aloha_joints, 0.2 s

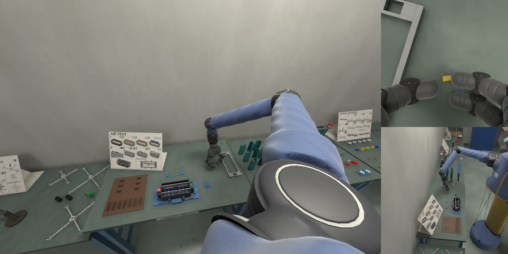R joints 83 75 -118 99 -71 1 41, 477 -638 26, -29 2 -96, 28 96 -6, 14, tips 0 -19 158, 15 18 160, -15 18 160. Torso joints 903. Base. Camera 122 -68 877, 61 -52 -60, -65 -76 0
[1.456, 1.305, -2.061, 1.732, -1.237, 0.010, 0.709, 0.09, 0.000, -0.019, 0.158, 0.015, 0.018, 0.160, -0.015, 0.018, 0.160, 0.903, 0.000, 0.000, 0.000]

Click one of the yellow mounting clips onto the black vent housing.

[1.451, 1.301, -2.062, 1.730, -1.231, 0.005, 0.712, 0.09, 0.000, -0.020, 0.158, 0.015, 0.018, 0.160, -0.015, 0.018, 0.160, 0.902, 0.000, 0.000, 0.000]
